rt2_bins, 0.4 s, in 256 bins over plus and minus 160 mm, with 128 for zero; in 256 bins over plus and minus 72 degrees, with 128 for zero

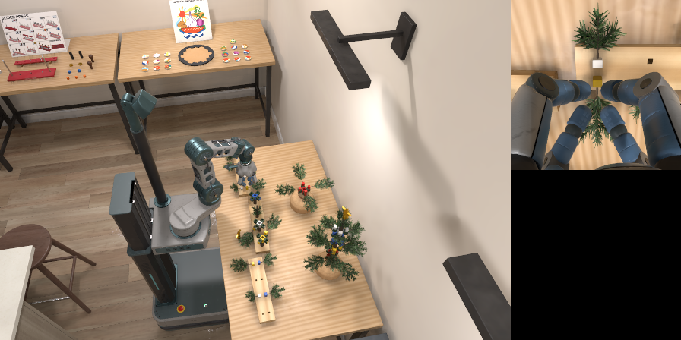R 390 222 99, 0 0 -100, 68 73 0, 23, tips 0 -21 157, 21 0 157, 0 21 157, -21 0 158. Base. Camera 303 -984 1665, 7 63 -77, 99 -12 -1

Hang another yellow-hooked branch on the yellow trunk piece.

0 128 131 92 128 128 128 218 128 128 128 128 128 128 128 128 128 128 128 128 128 128 128
